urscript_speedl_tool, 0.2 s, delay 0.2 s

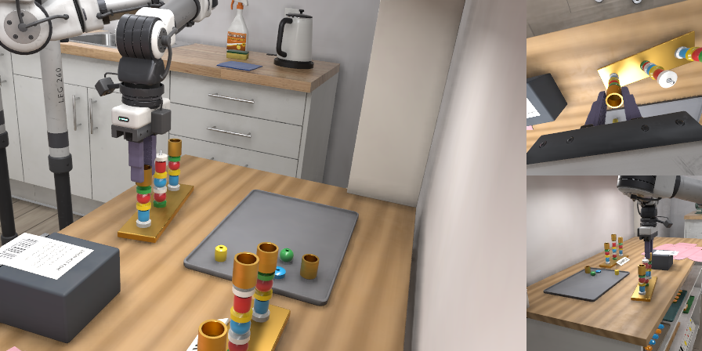R -179 316 760, 1 100 1, 29 -1 96, 27. Base. Camera 436, 3 37 93, 100 -9 0

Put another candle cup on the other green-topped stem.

speedl(in_tool([0.000, 0.000, 0.000, 0.01, 0.00, 1.89]), a=5)
rq_move(215)
set_base([0.000, 0.000, 0.00])
